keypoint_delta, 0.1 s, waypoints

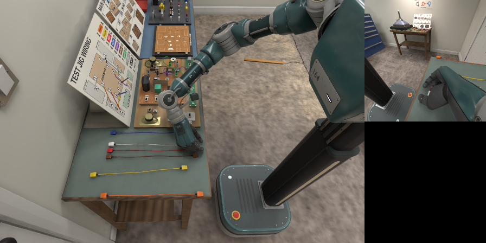R 85 754 415, 60 80 1, 2 0 -100, 9, tips 15 30 124, 15 64 125, 6 44 74, -10 40 66, -22 40 59. Base. Camera 1550, 1 82 57, 100 -1 0

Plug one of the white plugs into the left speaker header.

R500500500500499496500499505t500500500i500500500m500500501r500500499l500500499 B500500500
